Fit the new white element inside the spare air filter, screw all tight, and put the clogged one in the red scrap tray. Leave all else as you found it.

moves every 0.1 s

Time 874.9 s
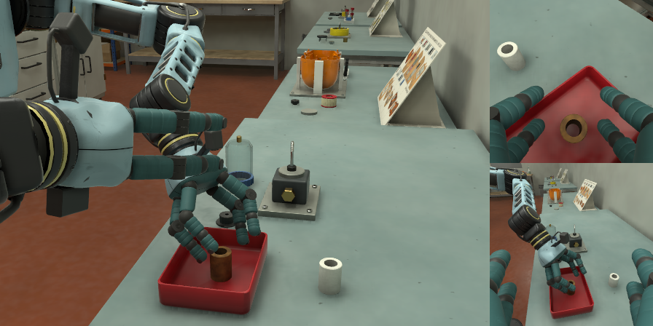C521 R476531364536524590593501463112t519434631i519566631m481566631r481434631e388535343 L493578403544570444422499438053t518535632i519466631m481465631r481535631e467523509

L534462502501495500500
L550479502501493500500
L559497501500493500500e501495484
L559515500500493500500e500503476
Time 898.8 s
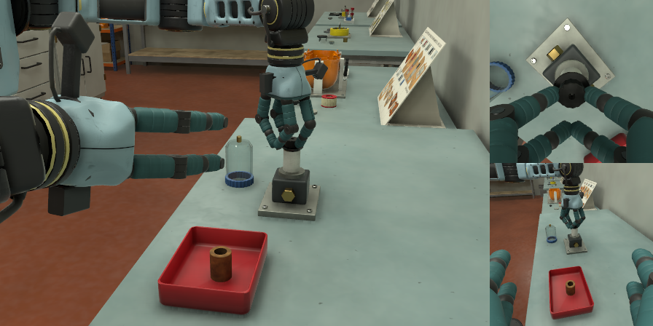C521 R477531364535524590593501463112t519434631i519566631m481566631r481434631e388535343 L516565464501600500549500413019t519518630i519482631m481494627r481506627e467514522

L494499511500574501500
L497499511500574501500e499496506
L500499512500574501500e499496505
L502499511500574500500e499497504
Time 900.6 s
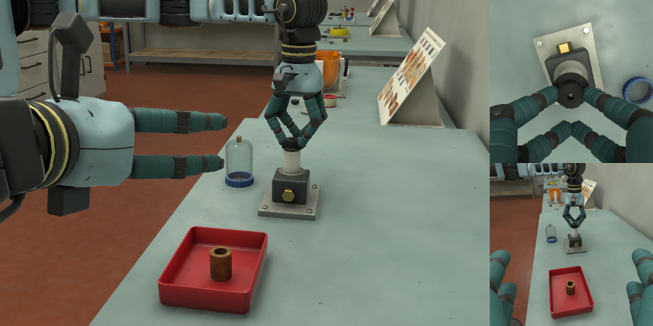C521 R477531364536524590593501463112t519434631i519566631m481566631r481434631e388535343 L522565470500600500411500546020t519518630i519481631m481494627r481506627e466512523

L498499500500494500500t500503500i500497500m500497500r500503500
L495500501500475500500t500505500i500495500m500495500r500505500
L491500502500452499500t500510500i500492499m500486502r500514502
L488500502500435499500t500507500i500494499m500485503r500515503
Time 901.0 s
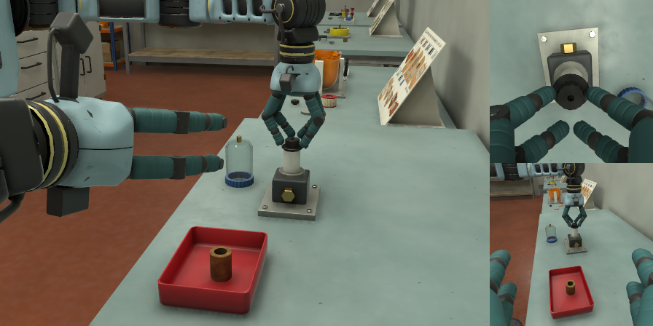C521 R476531364536524590593501463112t519434631i519566631m481566631r481434631e388535343 L521565470500600500402500522031t519523631i519476631m481489628r481512628e466512524

L488499501500429500500t500503500i500497500m500486503r500513503
L488499498500427500500r500508502
L489499495500426500500m500495501r500505501
L490500492500426500500m500497501r500503501e501498497
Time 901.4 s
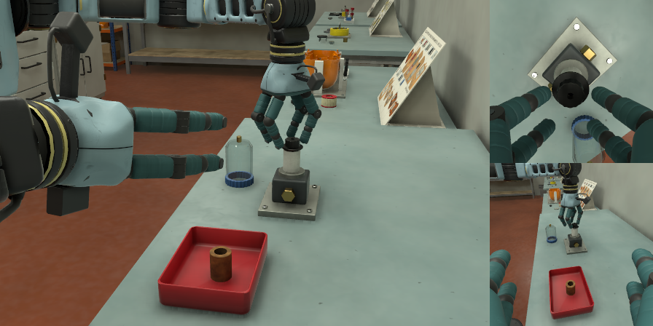C521 R476531364536524590593501463112t519434631i519566631m481566631r481434631e388535343 L517565470501600500420501440037t519526631i519473631m481475630r481524630e465513527

L492499490499426500500
L494499489499426500500
L497499489500426500500
L499500489500426500500
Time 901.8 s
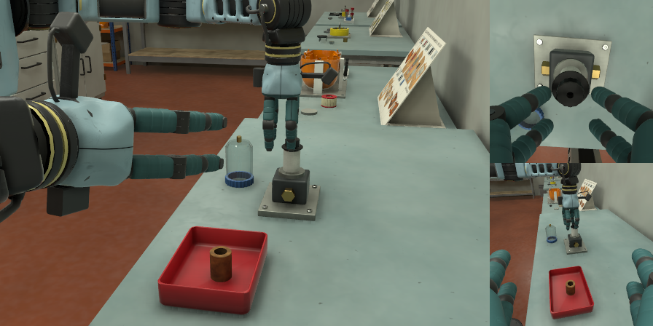C521 R476531364536524590593501463112t519434631i519566631m481566631r481434631e388535343 L515565466500600500497500400037t519526631i519473631m481474631r481526631e466513525

L502500489500426500500
L505500490500426499500
L507499491500426499500
L508499494500426499500
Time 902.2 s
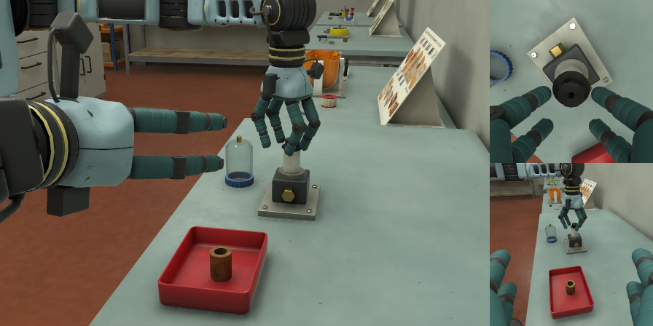C521 R477531364536524590593501463112t519434631i519566631m481566631r481434631e388535343 L517565462500600500576500435037t519526631i519473631m481474631r481526631e467513521

L509499496500427500500
L510499499500427500500
L511499501500427499500
L510499504500426499500
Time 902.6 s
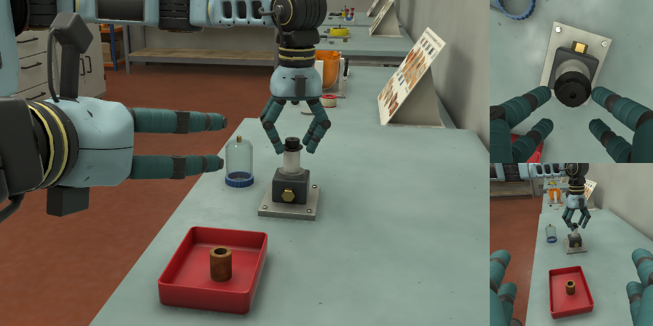C521 R477531364536524590593501463112t519434631i519566631m481566631r481434631e388535343 L521565461500600501598500517037t519526631i519473631m481474631r481526631e468514516

L509500506500426499500
L507500509499426499500
L506500510500426499500
L504499512500426499500
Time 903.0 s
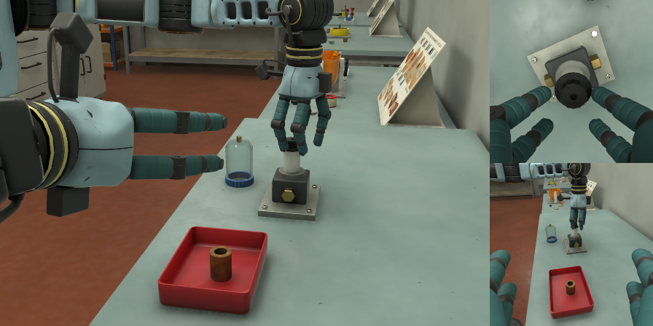C521 R476531364536524590593501463112t519434631i519566631m481566631r481434631e388535343 L524565464500600500548500588037t519526631i519473631m481474631r481526631e468514516

L501499512500430500500
L499499509499451500500
hold
hold
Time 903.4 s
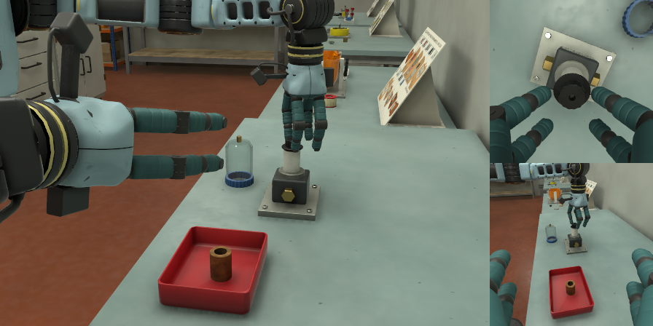C521 R476531364536524590593501463112t519434631i519566631m481566631r481434631e388535343 L525565467500600500486500599037t519526631i519473631m481474631r481526631e467515518

L499499500500499500500
hold
hold
L499499501t500495501i500506500m500506500r500494500
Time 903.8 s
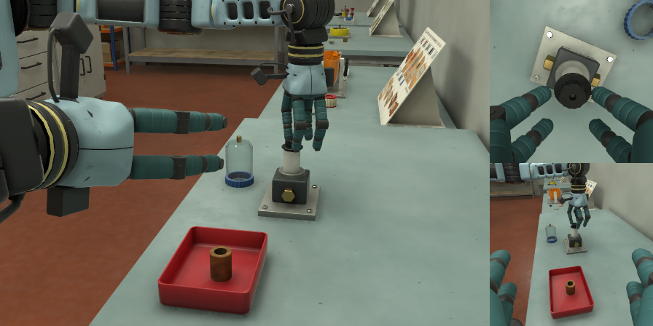C521 R477531364536524590593501463112t519434631i519566631m481566631r481434631e388535343 L525565466500600500485500599037t519526631i519473631m481474631r481526631e467515518

L499499502500501500500t500489501i500512500m500512500r500488500
Lt500489500i500512500m500512500r500488500
L499500500500505500500t500498499i500503499m500503499r500497499
L499500496500524500500t500495498i500509497m500507497r500493497
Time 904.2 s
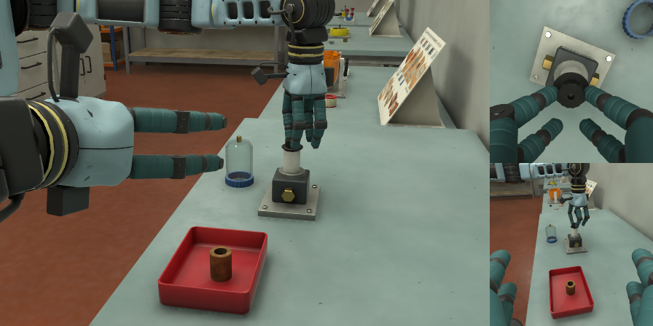C521 R476531364536524590593501463112t519434631i519566631m481566631r481434631e388535343 L525565467500600500487500599022t519519632i519480632m481484631r481516631e467515518

L498500492500547500500t500490496i500517493m500513494r500487494
L496499490500565500500t500487495i500521491m500518492r500482492
L494499490500572500500t500487495m500513494r500487494
L492499491500574500500t500485494i500521491m500509496r500491496
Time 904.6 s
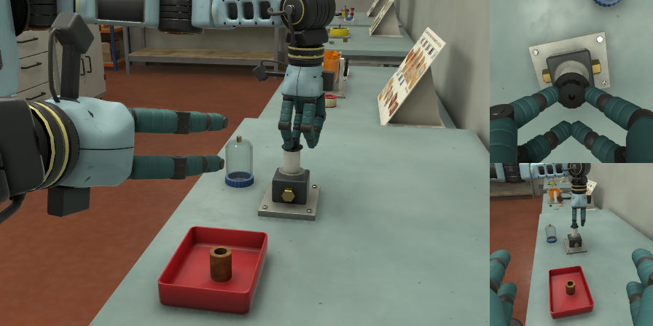C521 R477531364536524590593501463112t519434631i519566631m481566631r481434631e388535343 L524565464500600500550500587020t519518631i519482631m481494626r481506626e468514516

L490499492500574500500
L488499494500574500500t500486495
L487499497500574500500
L486499500500574500500
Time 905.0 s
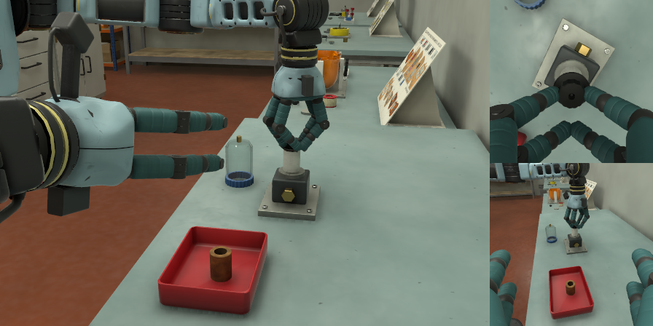C521 R477531364536524590593501463112t519434631i519566631m481566631r481434631e388535343 L521565461500600500599500516019t519518630i519482631m481494627r481506627e468514517

L486499502500574500500e498496510
L487499505500574500500
L489499507500574500500
L490499509500573500500
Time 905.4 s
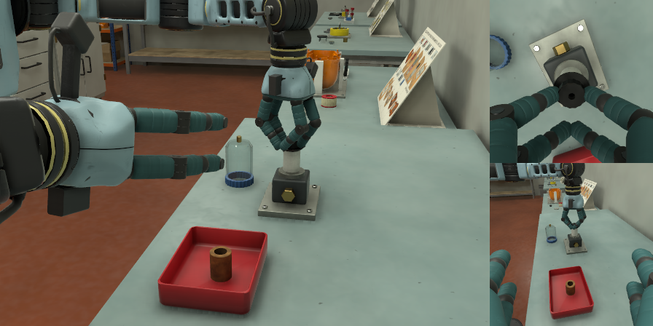C521 R477531364536524590593501463112t519434631i519566631m481566631r481434631e388535343 L517565463501600500574500433019t519518630i519482631m481494627r481506627e467513521

L492499510501573500500
L495499512501574501500
L498499512501574501500
L500499512500574501500
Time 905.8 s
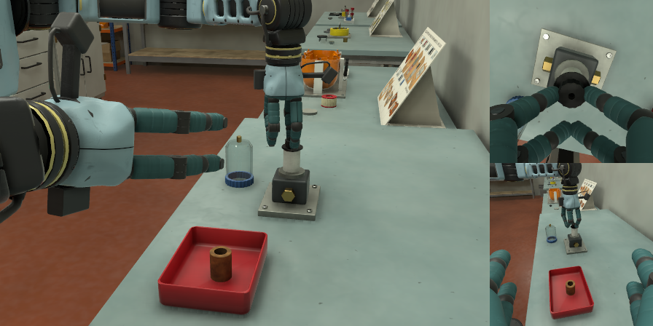C521 R477531364536524590593501463112t519434631i519566631m481566631r481434631e388535343 L516565466500600501495501400019t519518630i519482631m481494627r481506627e466513525

L503499512500574500500
L505499510500574500500
L507499509500574500500
L509499506500574500500
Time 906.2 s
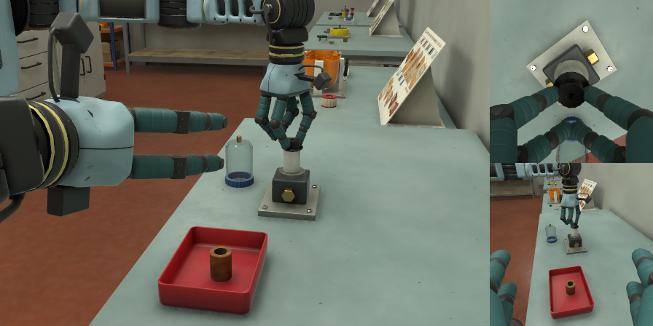C521 R477531364536524590593501463112t519434631i519566631m481566631r481434631e388535343 L517565470500600500426500433019t519518630i519482631m481494627r481506627e465513527

L510499504500574500500
L510499501500574500500
L510499499500570500500
L506499498500550500500
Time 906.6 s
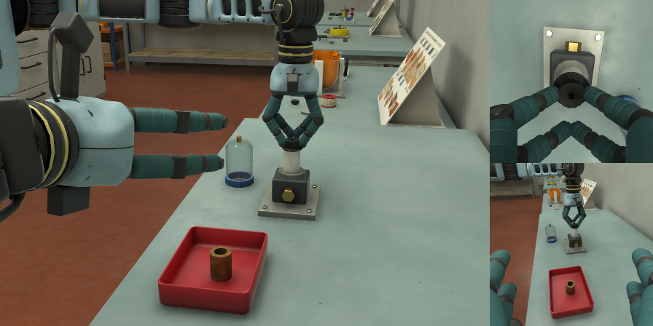C521 R477531364536524590593501463112t519434631i519566631m481566631r481434631e388535343 L522566471500600500403500525019t519518630i519482631m481494627r481506627e466512524

hold
hold
hold
hold
Lt500490496i501517493m500506497r500494497
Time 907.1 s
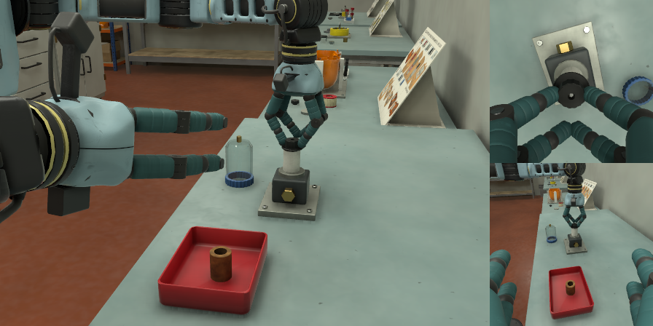C521 R477531364536524590593501463112t519434631i519566631m481566631r481434631e388535343 L523566470500600500411500546019t519518630i519482631m481494627r481506627e466512523

L498499501500499500500t500497499i500506498m500502499r500498499
Lt500501500i500499500m500499500r500501500
L498499501500496500500t500503500i500497500m500497500r500503500
L495499502500476499500t500505500i500495500m500495500r500505500
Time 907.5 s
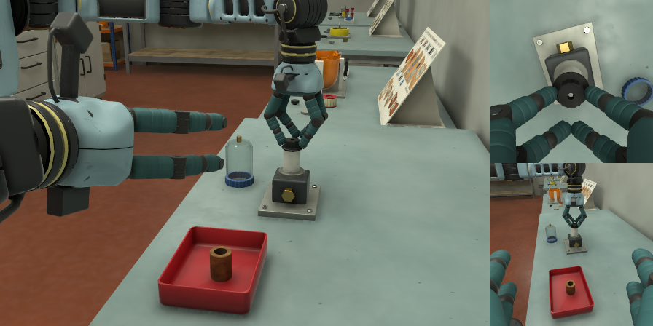C521 R477531364536524590593501463112t519434631i519566631m481566631r481434631e388535343 L522565470500600500410500544024t519519631i519480631m481492627r481507627e466512523

L491500502500453499500t500509500i500492500m500486503r500514503
L488500502500435500500t500506500i500494500m500485503r500515503e498497507
L487500500500428500500i500497500m500487503r500513503e499499504
L488499497500426500500m500491502r500509502e500499501
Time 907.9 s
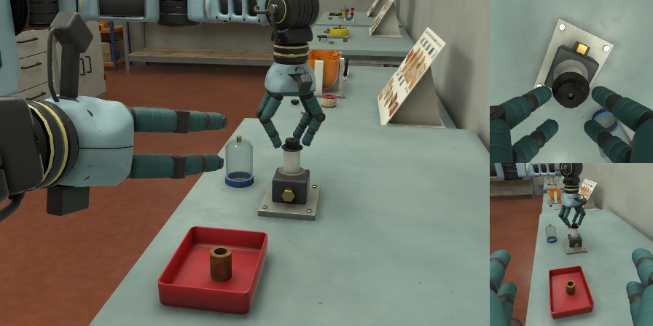C521 R476531364536524590593501463112t519434631i519566631m481566631r481434631e388535343 L519566471500600500405500470037t519527631i519473631m481478630r481522630e466512526

L489499494500426500500
L490499492499426500500
L492499491499426500500
L494499490500426500500
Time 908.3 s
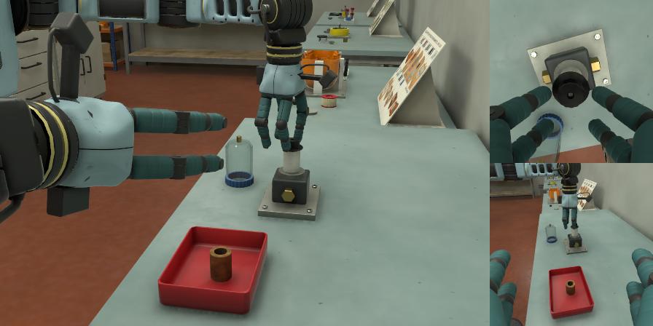C521 R477531364536524590593501463112t519434631i519566631m481566631r481434631e388535343 L516565468500600500464500407037t519527631i519473631m481474631r481526631e466513526

L497500489500426500500
L500500488500426499500
L502500489500426499500
L504499490500427499500
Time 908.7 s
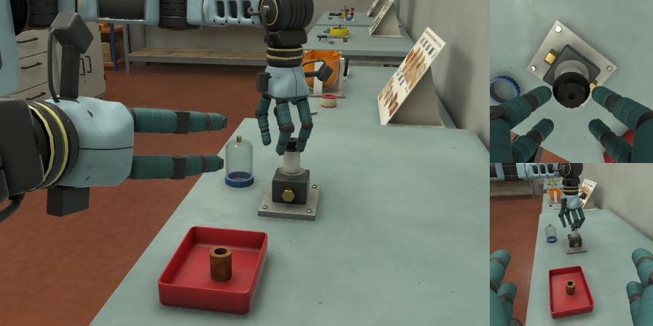C521 R477531364536524590593501463112t519434631i519566631m481566631r481434631e388535343 L516566464500600500550500413037t519527631i519473631m481474631r481526631e466513523

L506499492500427500500
L508499494500426500500
L510499496500426500500
L510499498500426499500
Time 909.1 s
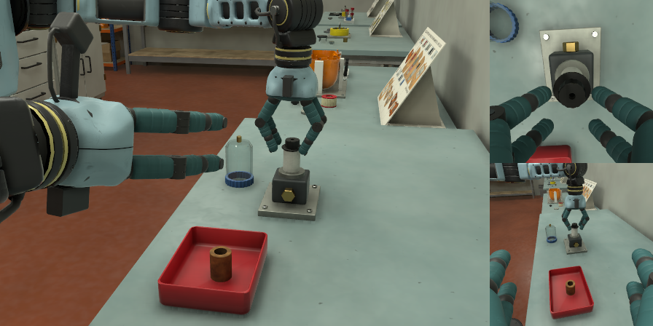C521 R477531364536524590593501463112t519434631i519566631m481566631r481434631e388535343 L520565461499600500599501484037t519527631i519473631m481474631r481526631e467514518

L510500501500427499500
L510500504500426499500
L509500506500426499500e500498495
L508499509500426499500
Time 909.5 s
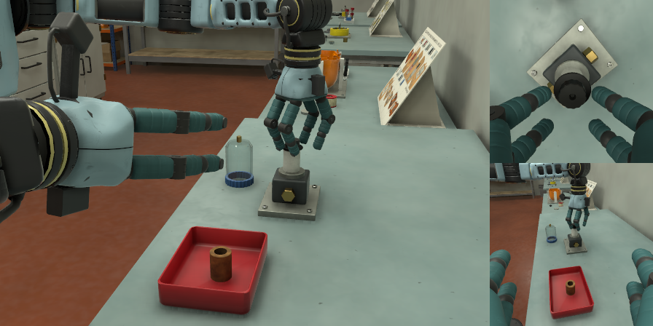C521 R477531364536524590593501463112t519434631i519566631m481566631r481434631e388535343 L523566462500600500575500567037t519527631i519473631m481474631r481526631e468514516

L506499510500427499500
L504499512500426499500
L501499512499430500500
L499499509499451500500
